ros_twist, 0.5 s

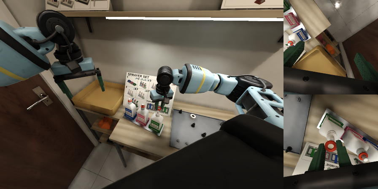R 422 -268 220, 0 0 -100, 13 99 0, 24. L 467 61 405, 0 0 -100, 0 100 0, 110. Base. Camera 110 -32 639, 71 -29 -65, -37 -93 0

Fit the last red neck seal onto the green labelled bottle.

right_twist: {linear: {x: -0.003, y: 0.007, z: -0.024}, angular: {x: 0.00, y: 0.00, z: 0.00}}
right_gripper: {position: 0.018}
left_twist: {linear: {x: 0.000, y: 0.000, z: 0.000}, angular: {x: 0.00, y: 0.00, z: 0.00}}
left_gripper: {position: 0.110}
cmd_vel: {linear: {x: 0.000, y: 0.000}, angular: {z: 0.000}}
